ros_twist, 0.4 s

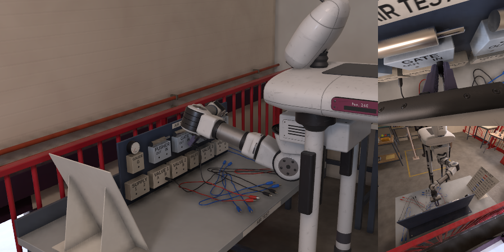R 872 -286 174, 63 0 -78, 0 -100 0, 12. Base. Camera -312 1185 824, 60 -74 -29, -78 -62 -4

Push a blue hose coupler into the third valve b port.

twist: {linear: {x: 0.000, y: 0.000, z: 0.000}, angular: {x: 0.01, y: 0.00, z: 0.00}}
gripper: {position: 0.029}
cmd_vel: {linear: {x: 0.000, y: 0.000}, angular: {z: 0.000}}
